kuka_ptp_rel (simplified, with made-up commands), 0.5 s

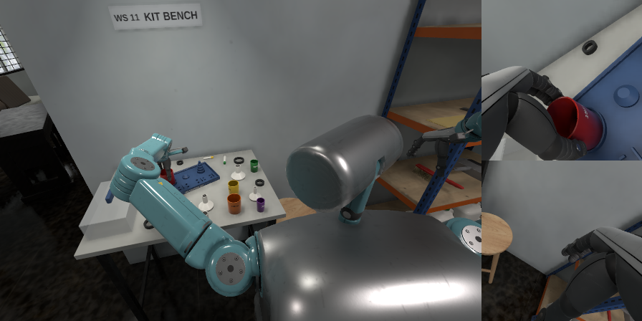R joints 134 89 -62 125 -81 103 -143, 415 -386 223, 0 0 -100, 100 0 0, 96, tips 15 -12 123, 21 106 124, 4 106 125. L joints -32 130 31 67 98 -48 43, 685 523 64, -2 1 -100, -86 -50 1, 58, tips 15 -11 124, 21 -83 126, 4 -83 125. Torso joints 107. Base. Camera -119 222 616, 84 -3 -53, -7 -100 -4

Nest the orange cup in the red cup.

L: GRIP(76.4)
L: SET_thumb({thumb_x 0.0, thumb_y 8.6, thumb_z 0.0})
L: SET_index({index_x 0.0, index_y -7.9, index_z 0.0})
L: SET_middle({middle_x 0.0, middle_y -8.9, middle_z 0.0})
